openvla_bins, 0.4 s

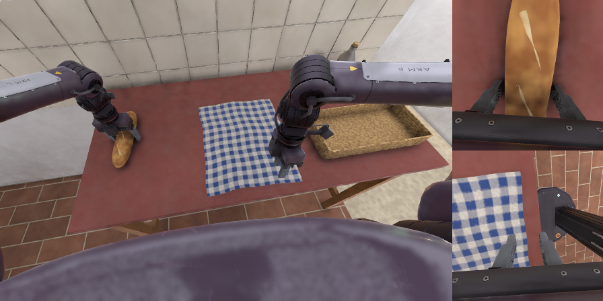R 165 55 537, 3 68 73, 12 73 -68, 36. L -402 -51 705, 0 51 86, 100 -8 5, 78. Base. Camera 592, 0 -51 -86

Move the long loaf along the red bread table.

128 128 128 128 128 128 83 128 128 128 128 128 128 167 128 128 128
